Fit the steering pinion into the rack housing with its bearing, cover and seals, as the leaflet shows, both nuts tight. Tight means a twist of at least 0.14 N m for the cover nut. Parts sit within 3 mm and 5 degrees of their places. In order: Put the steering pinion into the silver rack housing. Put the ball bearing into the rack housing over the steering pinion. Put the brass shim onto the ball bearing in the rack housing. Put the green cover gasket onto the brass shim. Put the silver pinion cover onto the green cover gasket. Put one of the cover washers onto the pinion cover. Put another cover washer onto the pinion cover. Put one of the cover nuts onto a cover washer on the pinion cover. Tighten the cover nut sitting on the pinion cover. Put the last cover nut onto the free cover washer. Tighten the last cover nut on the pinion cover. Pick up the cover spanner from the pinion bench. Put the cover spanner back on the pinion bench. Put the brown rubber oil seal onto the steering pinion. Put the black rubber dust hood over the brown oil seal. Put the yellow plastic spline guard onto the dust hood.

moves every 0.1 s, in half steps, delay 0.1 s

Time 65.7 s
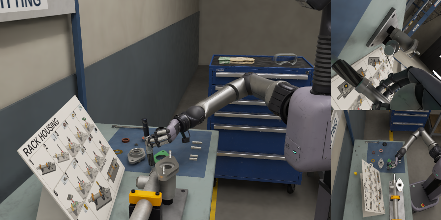C518 R486619517403521491508497400013t510522604i522547605m504549606r492536547e583588587

hold
Rt503528488i497487494
hold
R501498496
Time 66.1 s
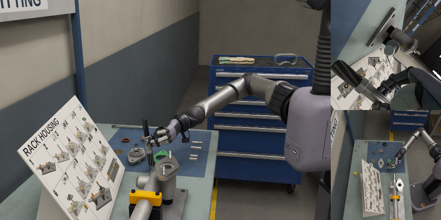C518 R486619517403521491508497400013t511523604i521548605m507550606r492536547e583588587

hold
R501498496
hold
Rt504528488i496488495m497485492
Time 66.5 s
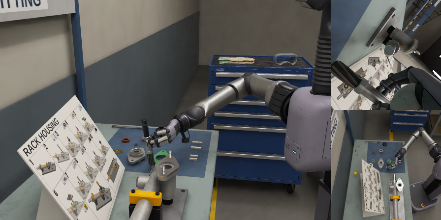C518 R486619517403521491508497400013t511523604i522547605m507550606r492536547e583588587

hold
hold
R501492496497498503500
R501488496495496505500
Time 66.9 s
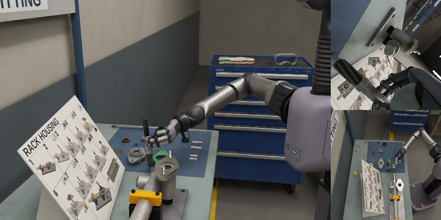C518 R486619517403521491508497400013t512523604i521548605m503549605r492536547e583588587

R503488495493492506500
R503490495491492506500t504528488i496486494m501486493
R503488497491492506500
R502488498491492506500
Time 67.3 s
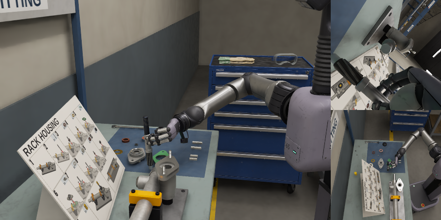C518 R486617516403517486513492401013t512523604i521548605m505549605r492536547e583588587

R502488500491492506500
R502488498491492506500
R502488498491492506500
R502488498493494506500
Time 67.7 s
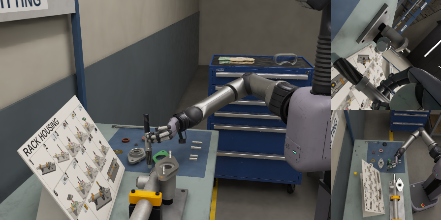C518 R486615516403513480518487403013t513523604i521548605m506549605r492536547e583588587

R502492498495496503500
R502494498
hold
hold
